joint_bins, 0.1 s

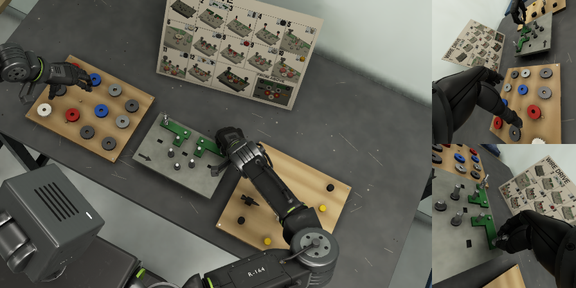R joints 85 47 -112 101 66 -29 22, 530 -133 76, 1 2 -100, 71 71 2, 7, tips 13 30 105, 20 49 105, 5 50 105, -9 36 48, -18 35 44. L joints 73 81 -87 117 88 -42 -11, 450 281 144, 0 0 -100, -71 71 0, 81, tips 13 10 103, 18 -89 104, 3 -90 105, -11 -90 102, -24 -88 86. Torso joints 809. Base. Camera 34 -251 1396, 35 10 -93, 46 -89 8

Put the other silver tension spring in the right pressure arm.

128 128 128 128 128 128 128 0 128 130 127 128 128 128 128 128 128 128 128 128 128 128 128 128 128 128 128 128 128 128 255 128 128 128 128 128 128 128 128 128 128 128 128 128 128 128 128 128 128 128
